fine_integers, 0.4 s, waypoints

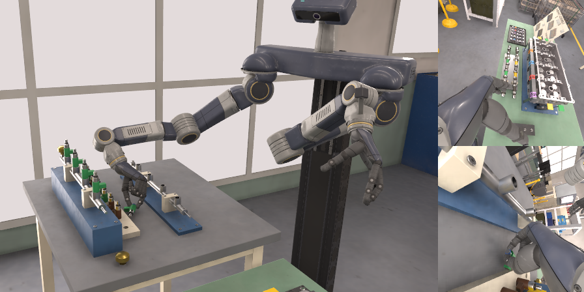R 512 -395 22, 40 29 -87, -58 81 0, 1, tips 15 36 124, 16 60 125, 7 44 66, -10 40 58, -21 40 53. L 475 267 273, 66 -31 -68, -6 -93 36, 96, tips 15 12 123, 21 -106 124, 4 -106 125, -13 -107 122, -28 -104 102. Base. Camera 1414 557 647, -78 -54 -31, -58 81 4
51210,-39534,2248,-8065,25131,2096,88,1512,3590,12359,1579,5961,12482,656,4396,6575,-951,3983,5819,-2131,4032,5290,47546,26715,27274,25853,1023,10002,9600,1502,1203,12307,2112,-10571,12422,396,-10625,12529,-1256,-10688,12155,-2815,-10440,10220,0,0,0

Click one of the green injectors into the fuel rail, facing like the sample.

50561,-39294,4968,-8055,25128,2107,18,1681,4845,11922,1770,4764,12078,660,4500,6253,-1046,4149,5653,-2139,4158,5110,47524,26725,27280,25833,1028,10018,9600,1502,1203,12307,2112,-10571,12422,396,-10625,12528,-1256,-10688,12155,-2815,-10440,10220,16,14,0
